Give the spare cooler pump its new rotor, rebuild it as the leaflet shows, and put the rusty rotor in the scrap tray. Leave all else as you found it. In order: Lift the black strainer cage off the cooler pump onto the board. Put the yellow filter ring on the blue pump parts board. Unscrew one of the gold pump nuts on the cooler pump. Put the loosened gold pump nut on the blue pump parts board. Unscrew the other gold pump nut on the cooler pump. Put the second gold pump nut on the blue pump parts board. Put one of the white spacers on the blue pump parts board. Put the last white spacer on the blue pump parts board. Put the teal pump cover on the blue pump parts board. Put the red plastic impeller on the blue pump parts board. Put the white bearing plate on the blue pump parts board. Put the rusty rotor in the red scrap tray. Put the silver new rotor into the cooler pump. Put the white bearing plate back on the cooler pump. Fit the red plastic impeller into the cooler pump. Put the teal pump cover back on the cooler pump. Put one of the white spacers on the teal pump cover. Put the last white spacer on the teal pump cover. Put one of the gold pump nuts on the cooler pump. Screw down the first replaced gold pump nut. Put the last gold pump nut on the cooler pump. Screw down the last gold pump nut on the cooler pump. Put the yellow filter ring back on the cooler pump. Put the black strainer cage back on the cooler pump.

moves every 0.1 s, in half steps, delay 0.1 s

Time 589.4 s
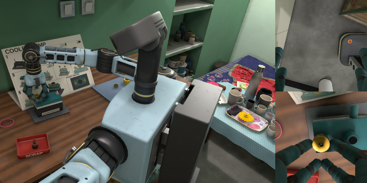C533 R406674484500600500587500550023t518481631i519520631m481507631r481493631e482626496 L401648327500600500544500590112t519566631i519434631m481434631r481566631e470593291

R492498497500558500500i500483494m500486492
R492498497501558503500r500514493
R494498500501558503500
R493498502501558503500m500487493
R493498502500558500500
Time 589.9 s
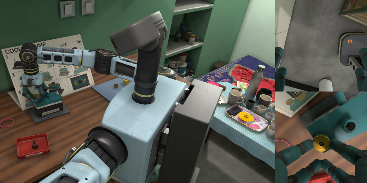C533 R404674483500600501600500507020t518483630i519518631m481505630r481494630e481626493 L401648327500600500544500590112t519566631i519434631m481434631r481566631e470593291

R495498502500556500500
R494498504500556500500
R494498504499558502500t500508498i500486496m500489495r500511495
R494498504501558503500t500505499i500491497m500494497r500507497
R495498507502558501500i500490496m500492496r500508496
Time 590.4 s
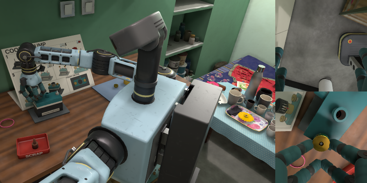C533 R402674483500600501593500463020t518482630i519518631m481505630r481494630e479625490 L401648327500600500544500590112t519566631i519434631m481434631r481566631e470593291

R495500507500558500500t500507498i500488496m500490495r500510495
R495500507500558500500t501507498i500490497m500492496r500508496
R497500508500556500500t501505498i500492497m500493497r500507497
R499498510502556501500t501504499i500493498m500495498r500505498
R499498510502558501500t500505499m500494498r500506498
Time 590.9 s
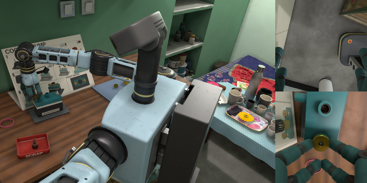C533 R401674485500600501567500426021t519482631i519518631m481506630r481494630e477625487 L401648327500600500544500590112t519566631i519434631m481434631r481566631e470593291

R499498510501558503500t500506498i500491497m500492496r500508496
R501498509499558502500t500507497i500489496m500490495r500509495
R503500510499558502500t500508497i500487496m500489495r500511495
R503500510500558500500t500507498i500489497m500491496r500509496
R503498510500558500500t500508498i500487496m500489495r500511495
